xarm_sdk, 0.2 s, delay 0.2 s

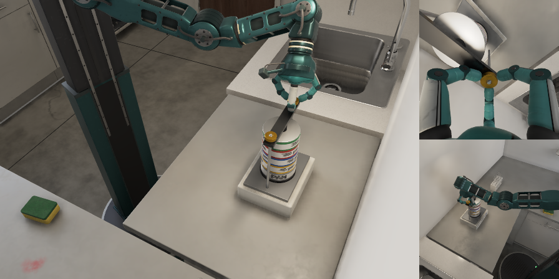R 599 262 270, 0 0 -100, -51 86 0, 29, tips 0 -24 135, 21 12 135, -18 10 135. Base. Camera 1064 -404 932, -56 43 -71, 66 74 -7
arm.set_servo_cartesian([598.8, 262.1, 269.8, 180.0, -0.1, -149.4])
arm.set_gripper_position(168)
arm.move_thumb(0.0, -23.9, 135.1)
arm.move_index(20.8, 12.0, 135.5)
arm.move_middle(-18.0, 10.4, 134.7)
base.move(0.0, 0.0, 0.0)

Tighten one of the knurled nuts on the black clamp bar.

arm.set_servo_cartesian([598.3, 261.2, 269.9, 179.9, -0.2, -103.0])
arm.set_gripper_position(175)
arm.move_thumb(0.0, -24.1, 137.0)
arm.move_index(21.9, 12.1, 136.5)
arm.move_middle(-20.1, 11.5, 136.6)
